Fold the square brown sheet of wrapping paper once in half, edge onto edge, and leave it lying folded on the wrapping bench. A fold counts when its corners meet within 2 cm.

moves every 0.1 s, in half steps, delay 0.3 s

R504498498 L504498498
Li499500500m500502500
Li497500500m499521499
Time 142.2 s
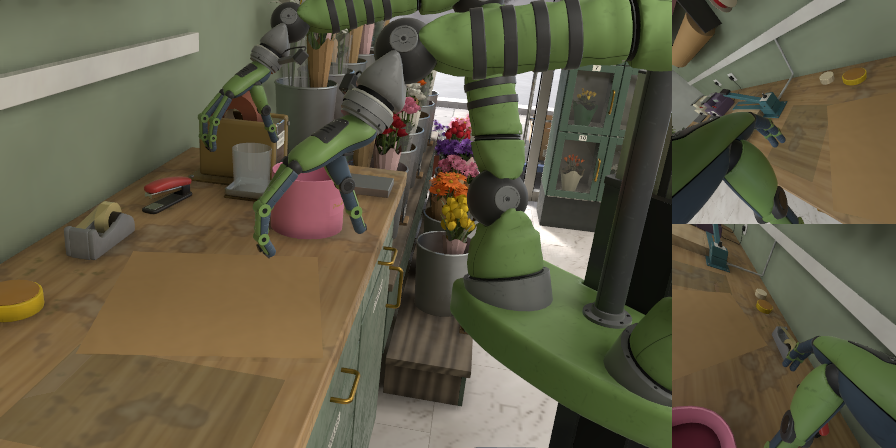C522 R456592573500600500416500446118t515472641i523610644m506610644e569519595 L495586442500600500584500554118t515527641i523390644m506390644e613522443

Li495500500m498554481
L503498501i494500500m500567457
Li495500500m502550442
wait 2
Lm500501495
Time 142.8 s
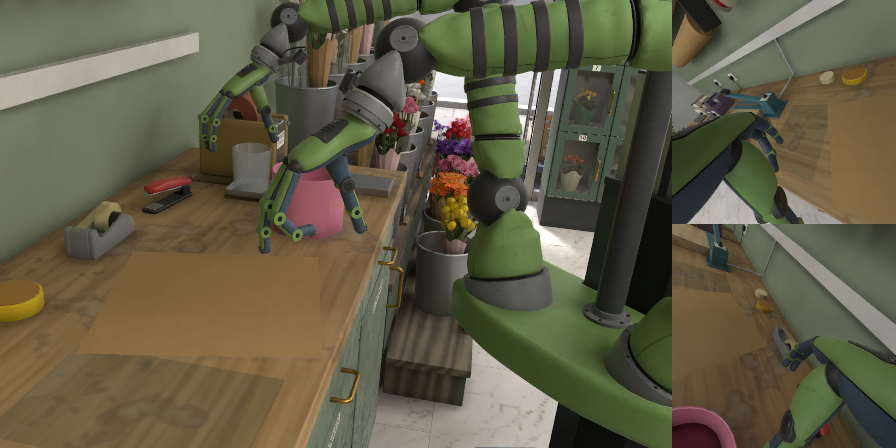C522 R456592573500600500416500446118t515472641i523610644m506610644e569519595 L495586442500600500584500554091t515528641i517390644m505455613e613522443

Rt500501500 Lt500499500i500501500
R497496493500496500500t500506502i500494500m500494500 L504498498500504504500t500494502i500506500m500500499
R488496479500490500500t500511502i500488500m500488500 L505500497500512509500t500489502i500512500
R477498462500480500500t500511504i500488500m500488500 L509502496501522515500t500488504i500512500
R468500449501474502500t500512501i500488500m500488500 L511506495499530521500t500487500i500512500
R463500442501470502500t500507503i500499500m499500500 L511508495498534523500t500490500i500512500
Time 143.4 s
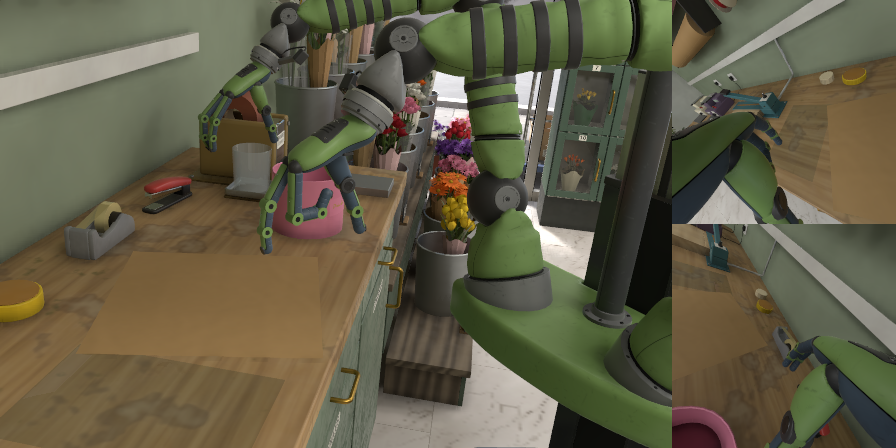C522 R456592573500600500416500445118t515474641i523609644m506609644e569519595 L495586442500600500584500554082t515526641i515392644m506466582e613522443

R461500439500468500500t500511501i500495501m500499500 L510512497499536525500t500490499i500512500
R461500437500468500500t500496498i500497500m500496500 L510516497499534525500t500494501i500512500
R461502437500468500500t500496499m500495500 L512518497500534527500i500512500
R460502435498468501500t500499496m500496500 L512522497498534528500t500496498i500512500
R460504435498468501500t500512501i500494500m500498500 L511526495496534529500t500494498i500512500
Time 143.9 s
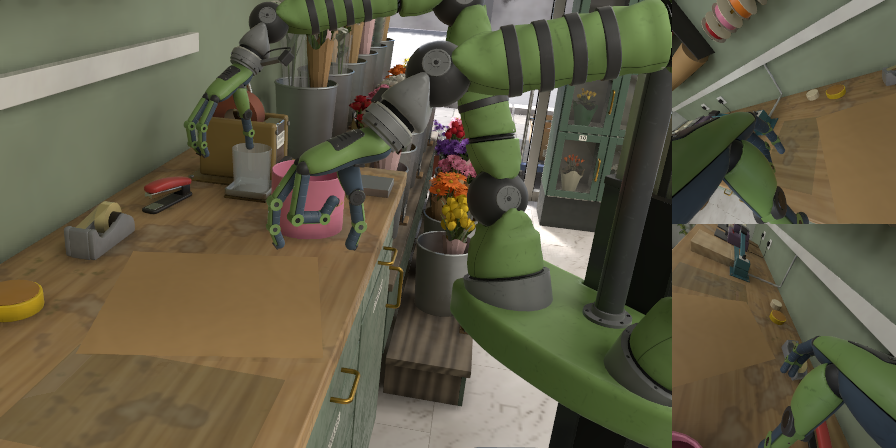C522 R449592562500600500428500430091t515490646i523596644m506597644e557521593 L496587441485599500593514534053t515507644i515412644m507466581e623520438

R457506434498468501500t500503498i500500499m500499500 L510532497497532530500t500495500i500505500
R456508432500468500500t500504501i500497500m500498500 L510534497495530531500t500491501i500505500
R455508431500468500500t500497498i500503500m501500500 L511540499496528533500t500488502i500503500
R455510431501468502500 L511542504494526534500t500488501
R455514431501470502500m500501500 L513548509493524537500t499499500
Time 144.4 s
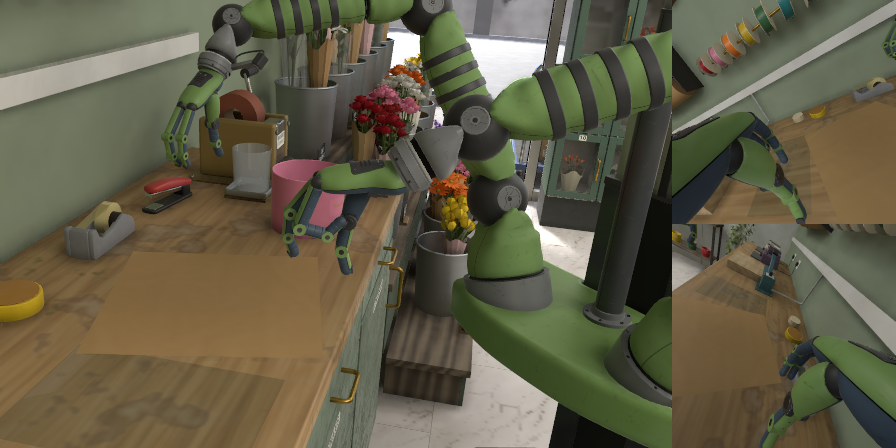C522 R439593548500600500448500414081t515493645i523588644m506591644e541526588 L496593441465593505593535508038t515501645i515430644m507466581e630520433

R454518427498470501500 L519550515492520539500t499498500i500504499m500501497
R454526429498472501500 L531550536495514540500t499497500i500501500m500501500
R456536432498472501500 L545550565501510539500
R461548439501476502500 L556548588505506538500t499495500
R464556444500478500500 L560550597508504536500t499499500i500501500e442510523
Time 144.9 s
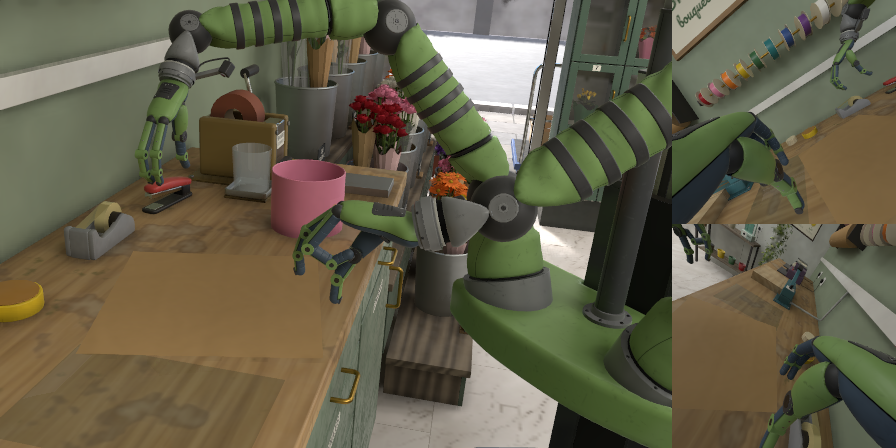C522 R429596534500600501469501405085t515490643i523591644m506591644e523535579 L497601442445583509582556490028t516492646i515433644m506465581e628520436

R466562448500482500500 L561552599508504536500t499497500i500503499m500501498e416520527
R469568455500484500500 L560560596511504537500i500499500m500502500
R477574462501488502500 L551570578509502538500i500501500m500502500e350564512
R485576474501490502500 L539582552509502538500t499497500i500498501e328602485
R492574484 L526588527508502536500e332632457
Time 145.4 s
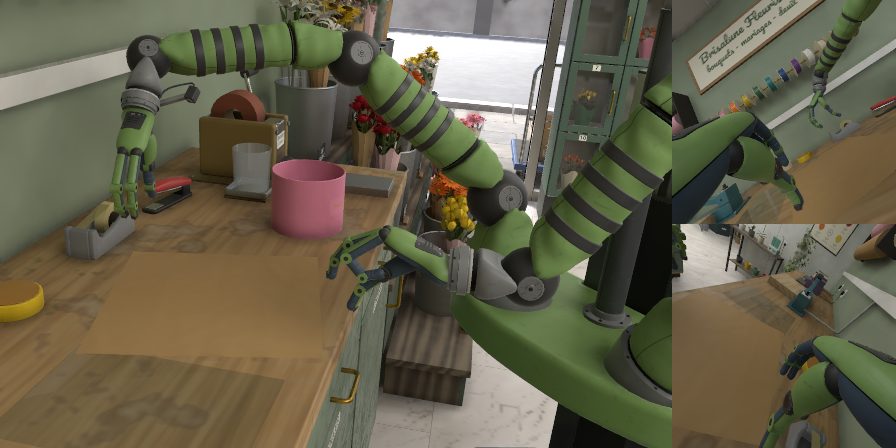C522 R418608518500600500490500401086t515490643i523591644m506591644e508550570 L508613461422561515559579487024t516489646i515435643m506465580e618522440

R497564493 L518586509509502531500i500498500e356642445
R503548496498498501500 L512568501507500523500e399620451
R504524500 L506538499504500513500
hold
L502500499
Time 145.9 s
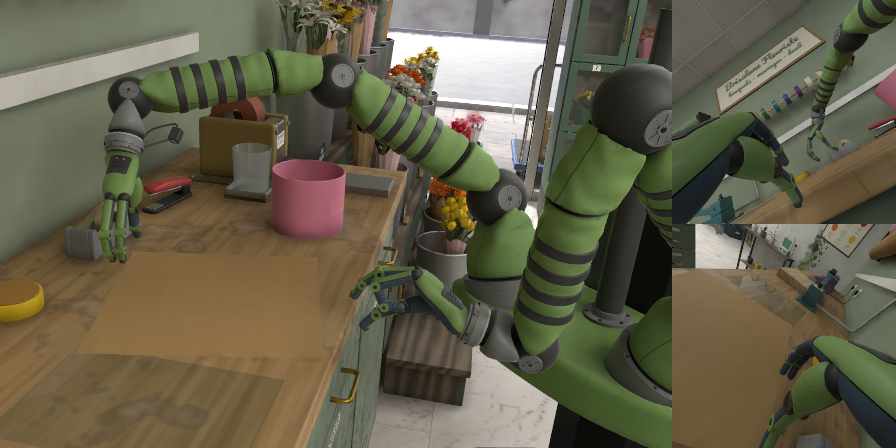C522 R414625512500600501496501400086t515490643i523591644m506591644e501559566 L515630472409537519536593492022t516486646i515434644m506466580e584543436

hold
hold
hold
hold
R504494498 L503496501
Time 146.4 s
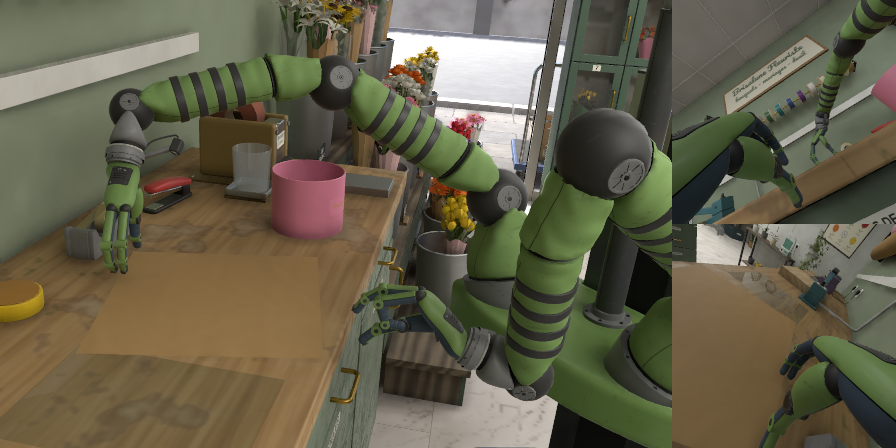C522 R414628512500600500497500400086t515490643i523591644m506591644e501559567 L516634472407531520530595493022t516486646i515433644m506466580e577552433

hold
hold
R504496500 L504498498
hold
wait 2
R503502501
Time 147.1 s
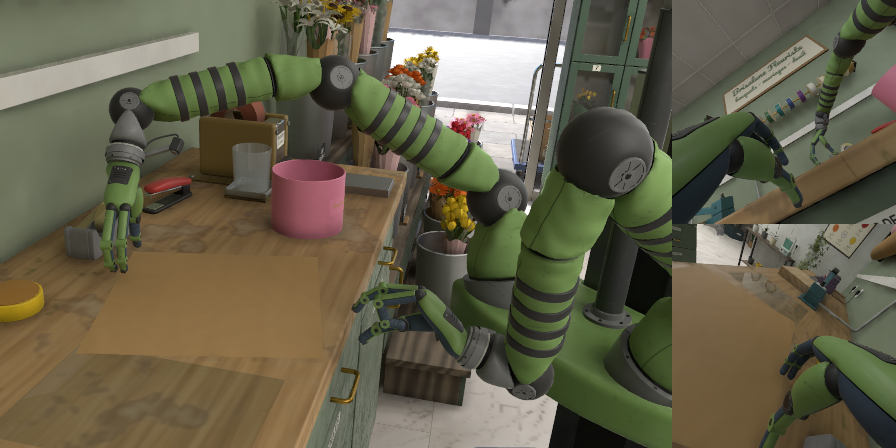C522 R414628512500600500497500400086t515490643i523591644m506591644e501559566 L516634472407531520530595493022t516486646i515433644m506466580e577552433

R504506503502502499500
R504510503
R505510502
R504510500
R504510500
R502512499
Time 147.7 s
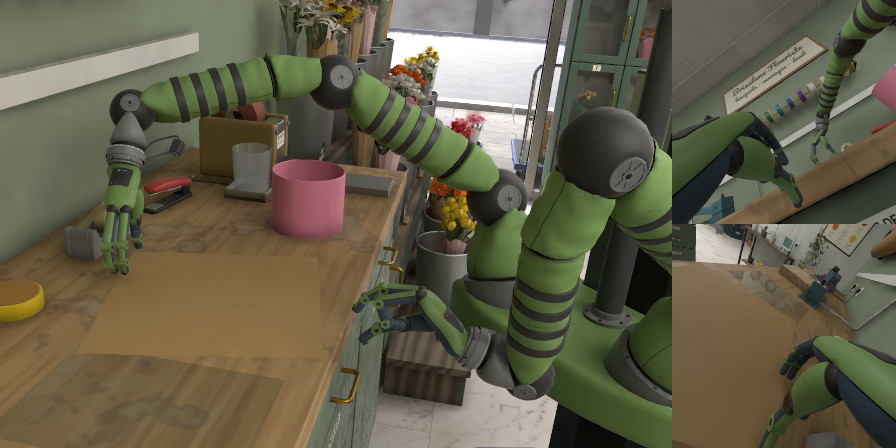C522 R414629513500600500496500400086t515490643i523591644m506591644e501559567 L516634472407531520530595493022t516486646i515433644m506466580e577552433

R502512499
R502512499
R503496501
R503496501i500501500
hold
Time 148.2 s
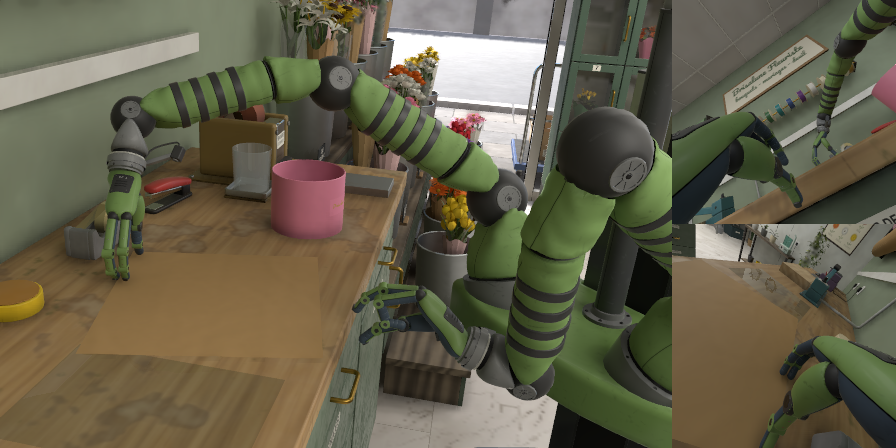C522 R415632513500600500496500400085t515490643i523591644m506591644e500560567 L516634472407531520530595493022t516486646i515433644m506466580e577552433

hold
hold
hold
R504500498
R506504499
R521504503500504500500
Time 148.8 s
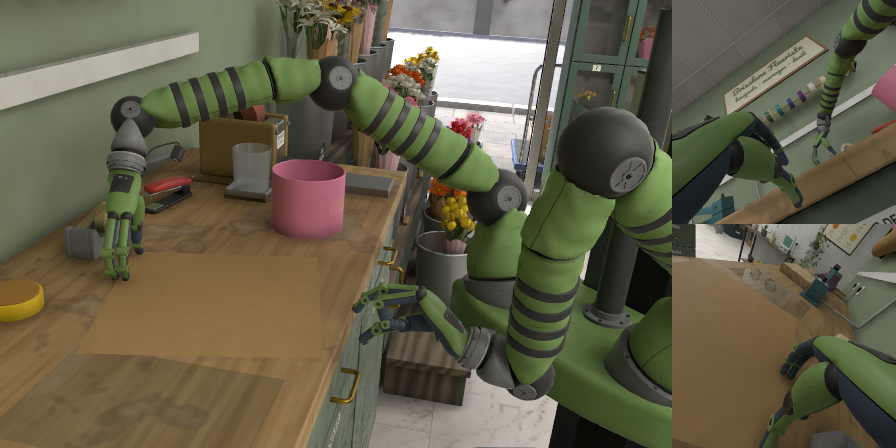C522 R415632513500600500496500400086t515490643i523591644m506591644e500560567 L516634472407531520530595493022t516486646i515433644m506466580e578552433

R542502509500510500500
R573502514500518500500
R595502516502522499500
R611502518502526499500
R610502516502526499500
R596502514502522499500
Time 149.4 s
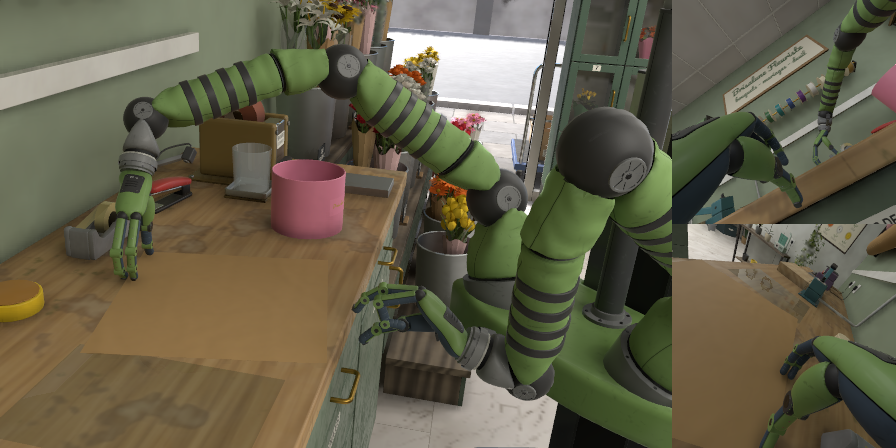C522 R420632514500600500490500400086t515490643i523592643m506592643e506553571 L516634472407531520530595493022t516486646i515433644m506466580e577552433

R573502509502516499500m501500501
R545502505i501500501
hold
R507502501501500497500
Ri500499500
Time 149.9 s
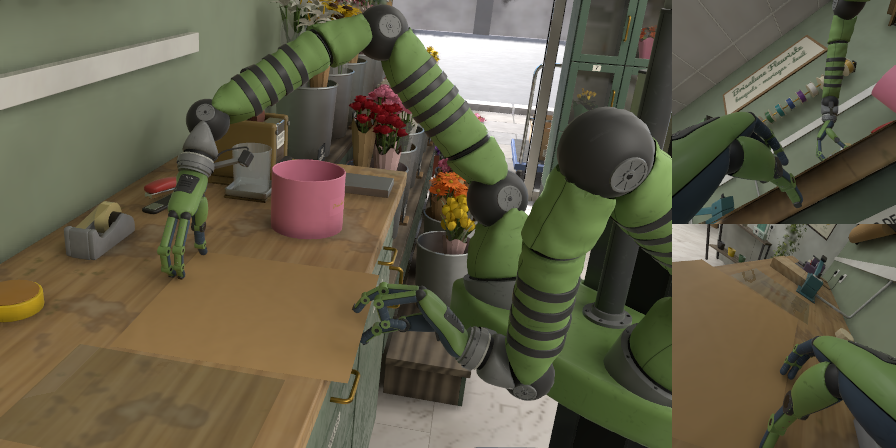C522 R441632517499600500473500404086t515490643i523592643m506592644e523536579 L516634472407531520530595493022t516486646i515433644m506466580e577552433

hold
Lt499497500i500502500
Rm500499500 Lt499495500i500505500
hold
Ri500499500 Lt499495500i500505500
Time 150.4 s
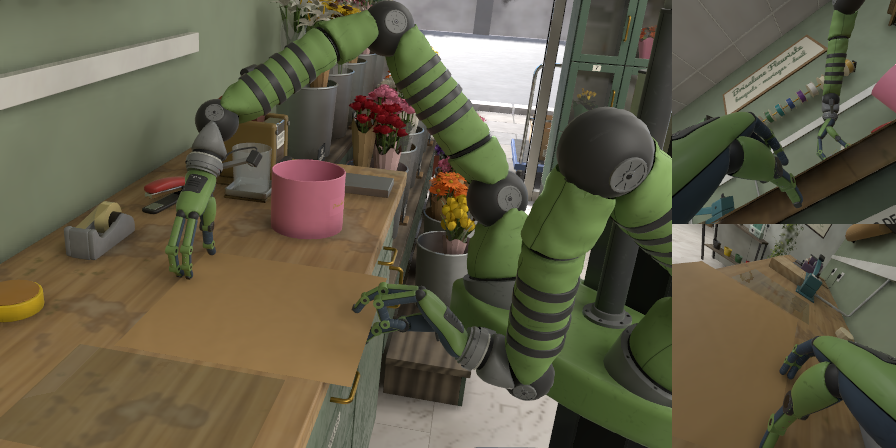C522 R444632517500600499471499404086t515490643i523592644m506592644e525535580 L516634472407531520530595493022t516486646i515433644m506466580e577552433

Lt499495500i500505500
Rm500499500 Lt499495500i500505500
Lt499495500i500505500
Lt499495500i500505500
Lt499495500i500505500
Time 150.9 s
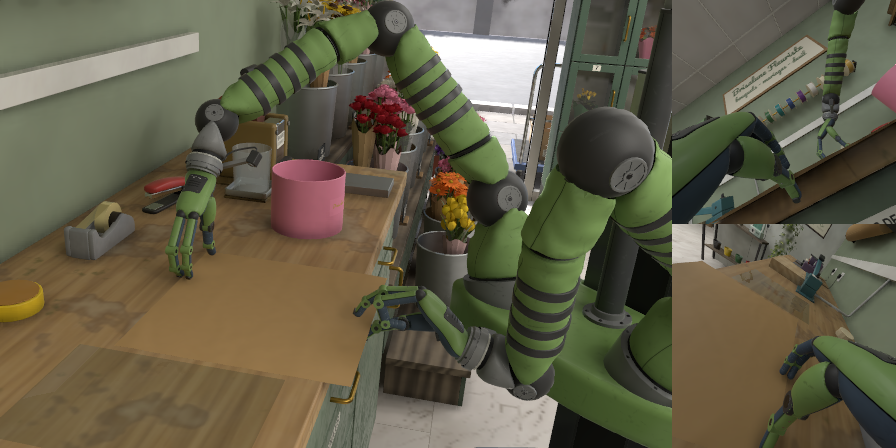C522 R444632517500600499471499404086t515490643i523592644m506592644e524535580 L516634472407531520530595493013t516481647i515440644m506466580e577552433

Lt499495500i500505500
Li500505500
Ri499499500 Lt499496500i500505500
Lt499496500i500506500
Li500506500
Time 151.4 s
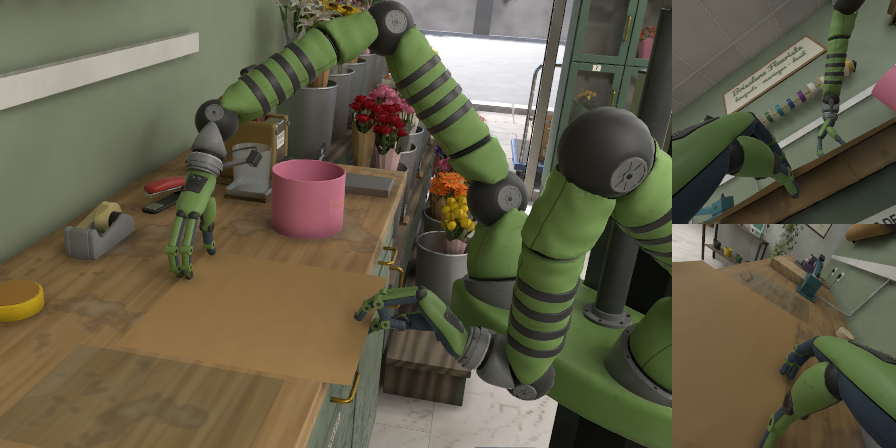C522 R444632517500600499471499404086t515490643i523592644m506592644e524535580 L516634472407531520530595493005t516476647i516447644m506466580e577552433

Lt499496499i500506499
Ri500498500 Li500506499
Lt499496499
Lt499495500
hold
